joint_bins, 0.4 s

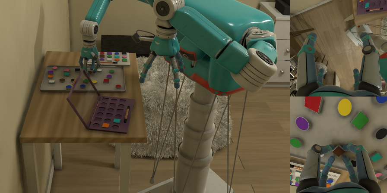R joints 49 91 -77 115 82 -59 89, 342 -452 26, 0 0 -100, 62 -78 0, 33, tips 0 -23 123, 23 0 123, 0 23 123, -23 0 123. L joints 86 59 -46 100 -76 115 -26, 432 243 359, 0 0 -100, 0 -100 0, 126, tips 0 73 123, 73 0 123, 0 -73 123, -73 0 123. Torso joints 453. Base. Camera 1069 1075 911, -49 -70 -52, -84 54 6

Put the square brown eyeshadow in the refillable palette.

125 125 127 125 125 130 129 68 128 128 128 129 128 128 128 128 128 128 128 128 128 128 128 127 128 128 128 255 128 128 128 128 128 128 128 128 128 128 128 128 127 128 128 128
